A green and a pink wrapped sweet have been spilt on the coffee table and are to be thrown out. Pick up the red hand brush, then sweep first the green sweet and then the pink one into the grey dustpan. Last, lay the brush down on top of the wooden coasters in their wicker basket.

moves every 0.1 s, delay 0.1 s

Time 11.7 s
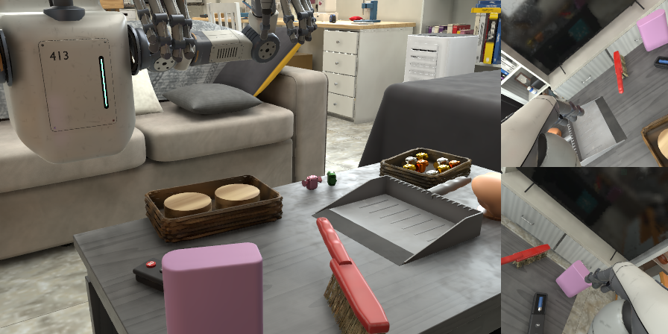C519 R472516429500600499551499414096t515488623i521606624m504606625r487607622l472604602e398489429 L516518507501600499449501586096t515512623i521394624m504394625r487393622l472396602e508525563

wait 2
L502500498499500500500
L504500496498499499500
L506499494497498499500
L508499492496498499500
L512499490494497498500
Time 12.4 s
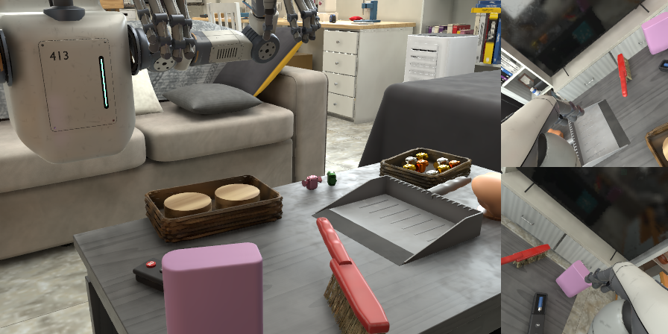C519 R472516429500600499551499414096t515488623i521606624m504606625r487607622l472604602e398489429 L518517505502600496448505585096t515512623i521394624m504394625r487393622l472396602e507525563

L515499488493496497500
L517498486492496497500
L520498485491496496500
L523498484490495495500
L525497483490495494500
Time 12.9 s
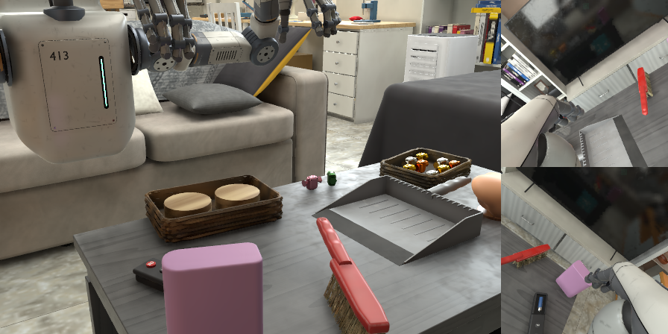C519 R472516429500600499551499414096t515488623i521606624m504606625r487607622l472604602e398489429 L528516497508598482443520580096t515512623i521394624m504394625r487393622l472396602e507527564

Re500500500 L528496484489495492500e500508499
L530496484489494491500e500510499
L532496484488494490500e499508500
L533496485489495488500e498509502
L533496486489496486500e498510501
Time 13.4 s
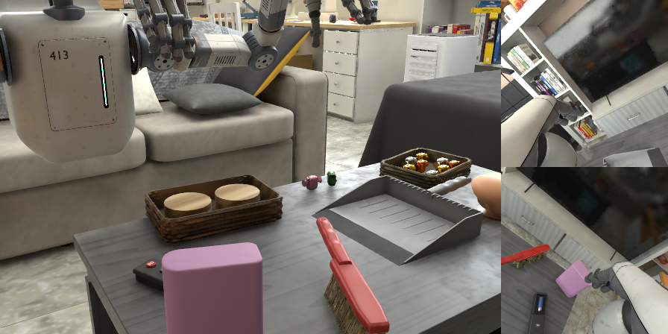C519 R472516429500600499551499414096t515488623i521606624m504606625r487607622l472604602e398488428 L545514487525590464440544567096t515512623i521394624m504394625r487393622l472396602e507530564

L532496486489496485500e498510501
L531496487490497484500e498511501
L529497487491498482500e498512500
L525497486491499481500e498512500
L520499485492501480500e498512499
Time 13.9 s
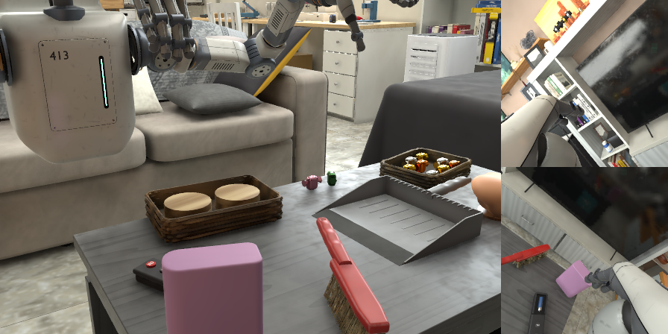C519 R472516429500600499551499414096t515488623i521606624m504606625r487607622l472604602e398488429 L562512479552571451454571554096t515512623i521394624m504394625r487393622l472396602e506535564

L514501484494503479500e498513499
L506503483495505478500e498512498
L499506480496507477500e498513497
L492508477497510477500
L484512475498513477500
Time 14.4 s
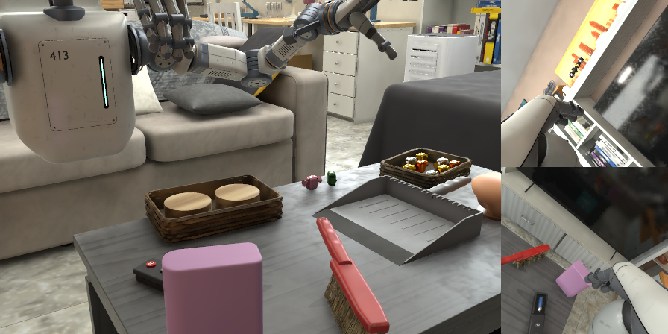C519 R472516429500600499551499414096t515488623i521606624m504606625r487607622l472604602e398488429 L568512468569540440492587548096t515512623i521394624m504394625r487393622l472396602e505541563

L477516475500514476500
L473518476501514474500
L470520478502515470500e499513493
L469522479504514464500e500514490
L474522482506510459500e502514486
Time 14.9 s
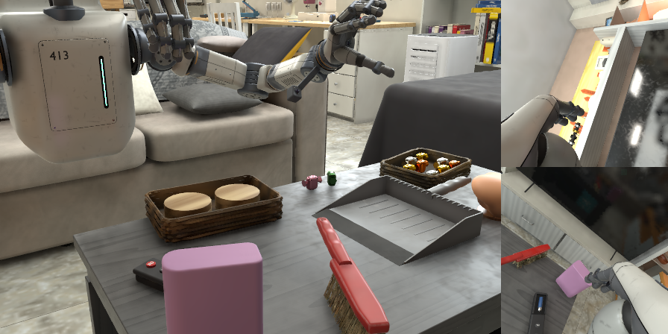C519 R472516429500600499551499414096t515488623i521606624m504606625r487607622l472604602e398488429 L554520454563506422548575545096t515512623i521394624m504394625r487393622l472396602e504549560

L484520484506504454500e503513483
L493519485506500450500e505511480
L500517486506497449500e506508478
L504516486507496450500e507505477
L505517484507497452500e507503475
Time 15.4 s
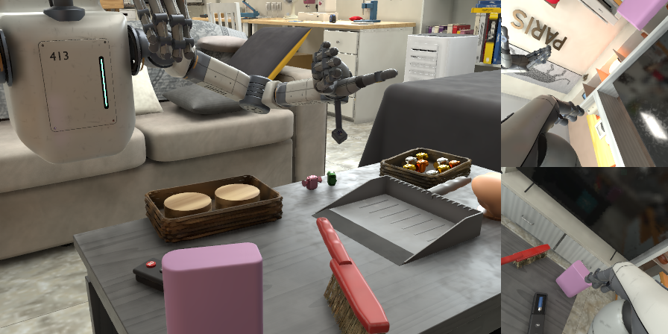C519 R472516429500600499551499414096t515488623i521606624m504606625r487607622l472604602e398489429 L548528446546464419588503548096t515512623i521394624m504394625r487393622l472396602e506556550

L504519483507499455500e507501475
L502521482508501456500e507499475
L501522483509503458500e507497476
L500524484509505461500e507495477
L500524486510507464500e506494478
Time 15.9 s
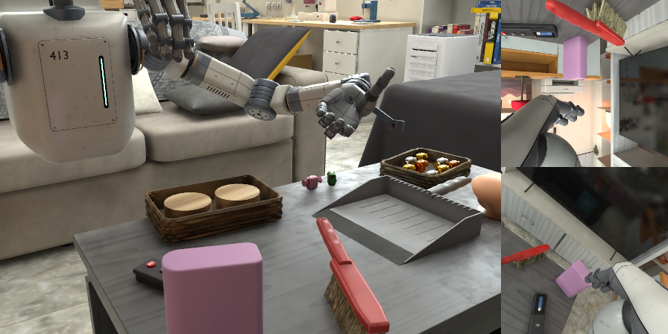C519 R472516429500600499551499414096t515488623i521606624m504606625r487607622l472604602e398488428 L547539436506452412559431542096t515512623i521394624m504394625r487393622l472396602e510556537

L500522488510508467500e506492479
L500521490510509469500e505491480
L500521493511510471500e505490480
L501519496511510475500e504491482
L502517498511510478500
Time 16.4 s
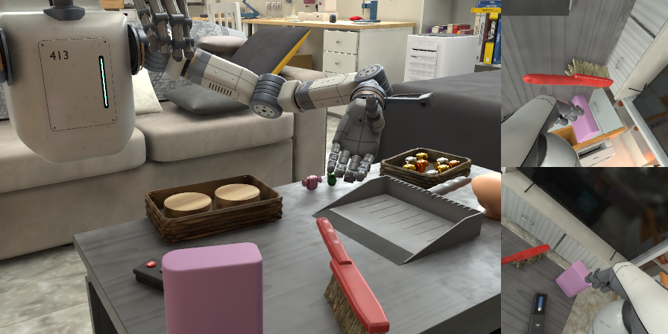C519 R472516429500600499551499414096t515488623i521606624m504606625r487607622l472604602e398488429 L545551431468477408513403520096t515512623i521394624m504394625r487393622l472396602e512552525

L503515500510510480500
L502512501509510483500
L502510503509509485500
L503508504508508488500e501493488
L503507504507507490500
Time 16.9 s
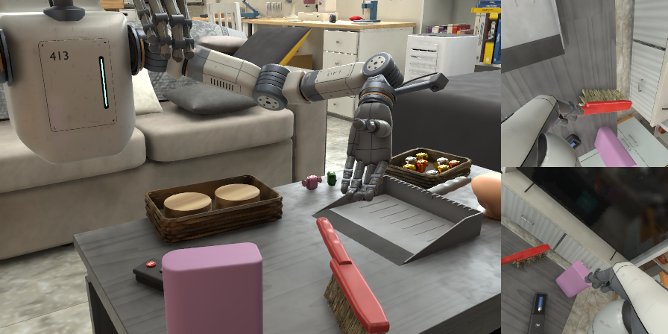C519 R472516429500600499551499414096t515488623i521606624m504606625r487607622l472604602e398489429 L545560431448507415482402503096t515512623i521394624m504394625r487393622l472396602e514546518

L502505503506506492500
L502503504505505493500
L501502503504504495500
L501501502502502497500
hold
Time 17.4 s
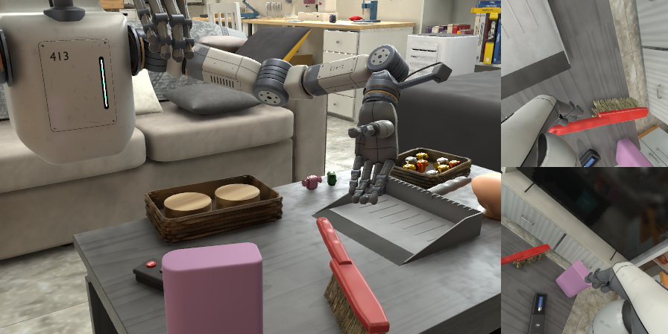C519 R472516429500600499551499414096t515488623i521606624m504606625r487607622l472604602e398489429 L546563433442522422469405496096t515512623i521394624m504394625r487393622l472396602e515542514

hold
L500501500500500500500
hold
L500500500
L500505500t500490501i500510501m500511500r500511500l500508504
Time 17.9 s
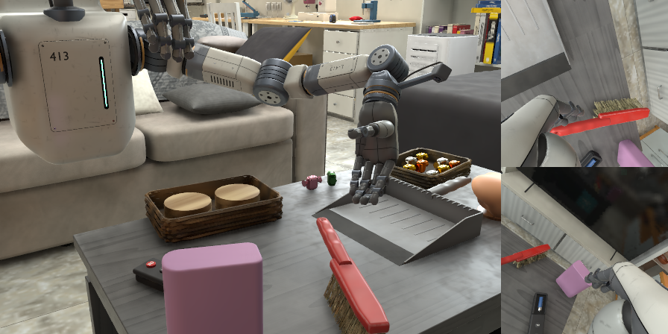C519 R472516429500600499551499414096t515488623i521606624m504606625r487607622l472604602e398489429 L546563434442523422468405496096t515512623i521394624m504394625r487393622l472396602e515542514

L498516499t500489501i500512501m500512500r500512500l500509505
L497528500t500487501i500514501m500512500r500512500
L496537502t500488500i500511500m500512500r500512500l501507503
L495540501t500487500i500512500m500512500r500512500l501509503
L492536496t500488500i500510500m500512500r500512500l500510502
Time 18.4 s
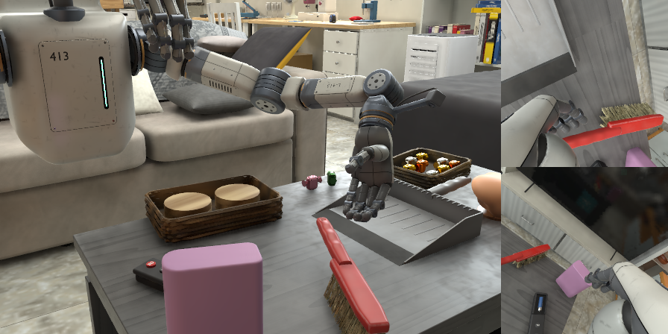C519 R472516429500600499551499414096t515488623i521606624m504606625r487607622l472604602e398489429 L545576434442523422468405496069t515496624i521412626m504411625r488410622l472406608e513547515

L490529491t500496500i500501500m500501500r500505500l500508501
L489520485t500487499i500505499m500503499r500505500l500506500
L489513483t500501500i500501500m500501500l500504500
L490507483t500490499i500507499m500505499
L491505484t500502500i500501500m500503500
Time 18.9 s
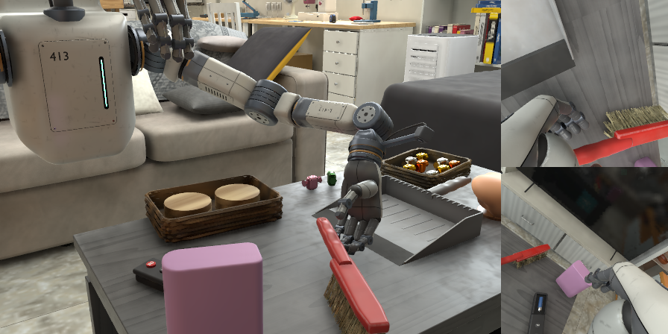C519 R472516429500600499551499414096t515488623i521606624m504606625r487607622l472604602e398489429 L539588427442522422469405496049t515484624i521420625m504419625r488421622l473419609e510553513

L492504486t500494500i500503500m500501500
L492504487t500504501i500499501m500501501
L492503489t500503500i500499500e495504491
L492502491
hold
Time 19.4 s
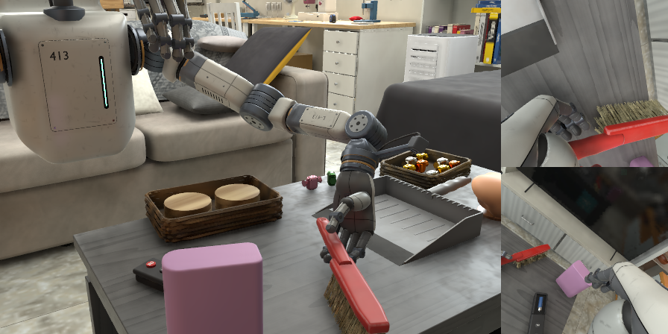C519 R472516429500600499551499414096t515488623i521606624m504606625r487607622l472604602e398489429 L534590420442523422469405496047t515484624i521422625m504421626r488421622l472419609e508555508

hold
hold
Lt502488500i500507501m500508500
Lt501485501i502508501m499509500
Lt503473495i502513498m500512497
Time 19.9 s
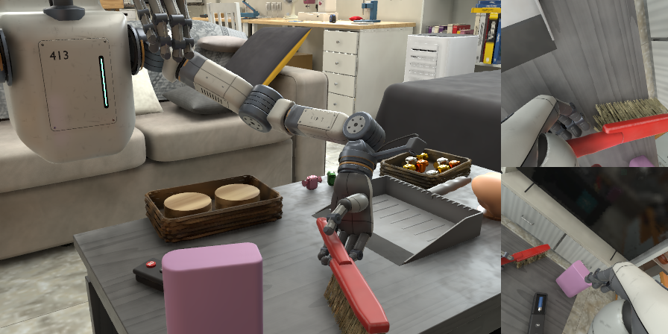C519 R472516429500600499551499414096t515488623i521606624m504606625r487607622l472604602e398488428 L534590420442523422468405496040t516480624i521424626m504425626r488421622l472419609e508555507

Lt504473492i501513497m500512495
Lt504473490i500513497m501512495
Lt504474489i499512497m501511495
Lt503474488m501511495
Lt502474488
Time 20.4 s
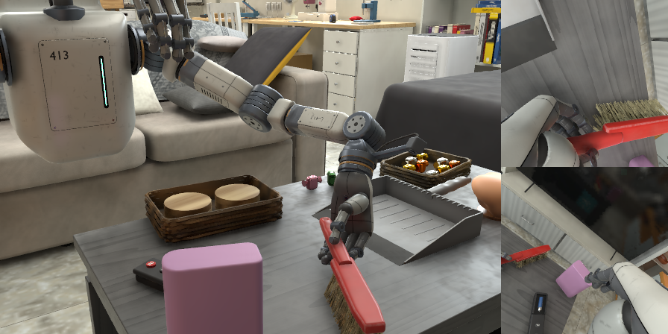C519 R472516429500600499551499414096t515488623i521606624m504606625r487607622l472604602e398488428 L534590420442523422468405496016t518464623i524430625m504434623r488421622l472419609e508555507

hold
Li499513496m500512495
hold
hold
R500498500 L500499500
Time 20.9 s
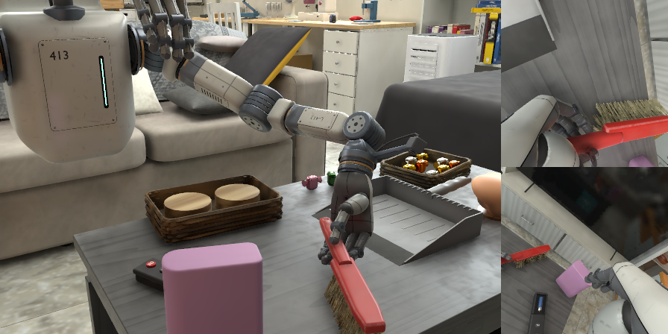C519 R472516429500600499551499414096t515488623i521606624m504606625r487607622l472604602e398488428 L534590420442522422468405496016t518464623i524430625m504435623r488421622l472419609e508555508

R500493500e500494500 L500494500e500493499
R500487500e500486500 L500486500e500485499
R500480500e500480500 L500478499e500479499
R500476500e500478501 L500474500e501477500
R500471500e501475502 L500471500e502475501
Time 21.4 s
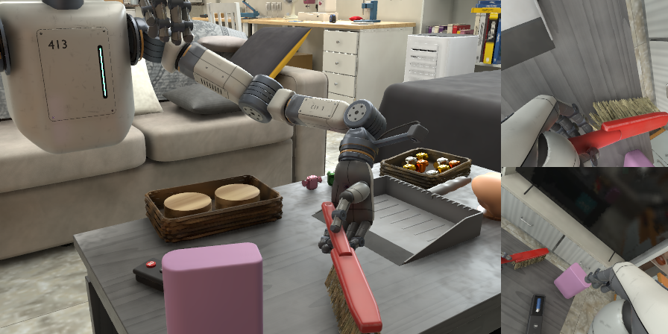C519 R472509429500600499551499414096t515488623i521606624m504606625r487607622l472604602e398483429 L534584420442523422469405496016t520464623i524430625m504436622r488421622l472419609e508550507

R500474500e500476502 L500473500e501477501
R500478500e500478501 L500476499e500478500
R500481500e500480499 L500479500e500479500
R500479500e500479499 L500478500e500478500
R500477500e500478500 L500477500e500478500
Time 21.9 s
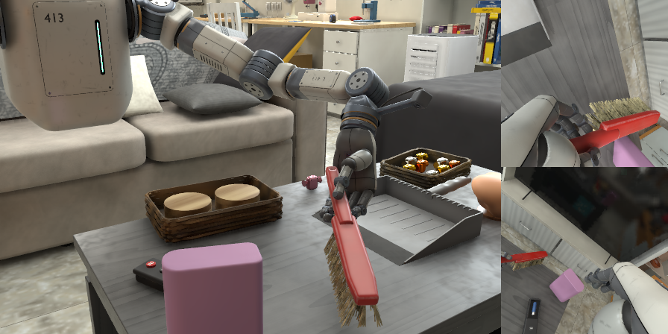C519 R472496429500600499551499414096t515488623i521606624m504606625r487607622l472604602e398470429 L534570420442523422468405495016t521464623i523430625m504437621r488421622l472419609e508537508

R499478500e499478500 L500478500e500479500
R500479500e499478500 L500478500e500479500
R500481500e500479499 L500480500e499479500
R500486501e500483498 L500486500e499482499
R500493500e499490498 L500493500e499490499
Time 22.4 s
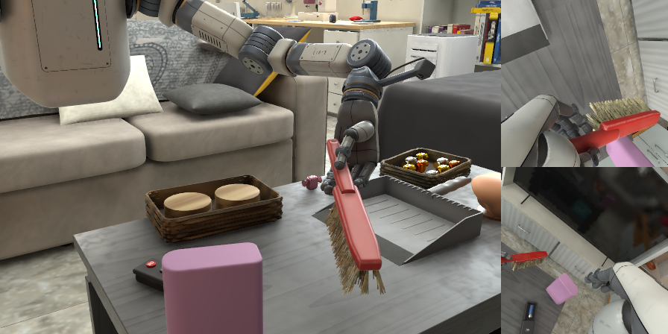C519 R472484429500600499551499414096t515488623i521606624m504606625r487607622l472604602e398458429 L534559420442523422468405496016t521464623i523430625m504437621r488421622l472419609e508525508

Re499497500 Le500498500
L500499500499500500500
hold
hold
hold
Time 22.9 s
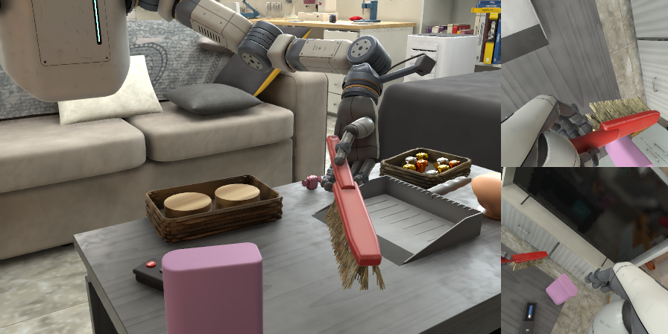C519 R472483429500600499551499414096t515488623i521606624m504606625r487607622l472604602e398456429 L534558420442523422468405496016t521464623i523430625m504437621r488421622l472419609e508523507

hold
Le504495504
Le507491505
Le506491504
Le506491504
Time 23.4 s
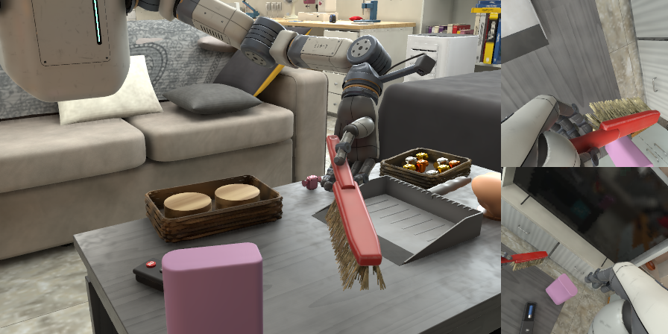C519 R472483429500600499551499414096t515488623i521606624m504606625r487607622l472604602e398456429 L534558420442523422469405496016t521464623i523430625m504437621r488421622l472419609e509521508

hold
R498501500501499500500 L501498503500499500500e505493507
R492506500502494498500 L502495512502496500500e508492519
R487511500504490496500 L503492523505492501500
R485512500505489496500 L504490532507488501500
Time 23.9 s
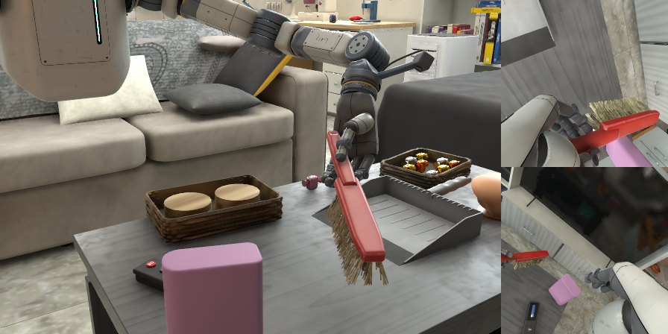C519 R470485429502600501556500417096t515488623i521606624m504606625r487607622l472604602e395457427 L535557423445525420469405492016t521464623i523430625m504437621r488421622l472419609e512516513

R485513500505488497500 L506488541509484502500
R486514501505488497500 L508484549511481503500
R486515501505488496500 L508483555512480503500
R485514500505488496500 L508483558512480504500
R484513498505488496500 L507483560512480506500
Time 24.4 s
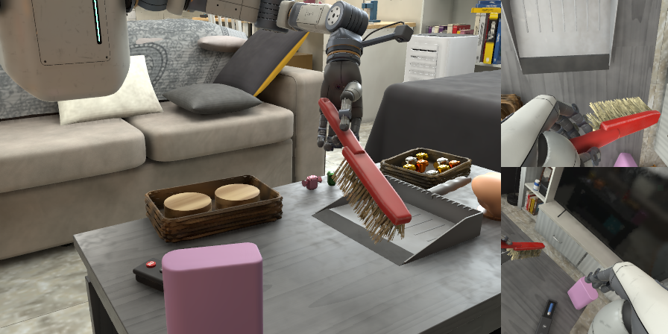C519 R462493430508599512573502432096t515488623i521606624m504606625r487607622l472604602e382467417 L540550448472541413481409464016t521464623i523430625m504437621r488421622l472419609e515507538

R486513498505488496500 L504486559511480507500
R486515498505488496500 L503488561511480507500
R486514500505488497500 L503490560510481508500
R486514500505488497500 L504490561509481508500
R486515499505488496500 L506490564509481509500e479470526
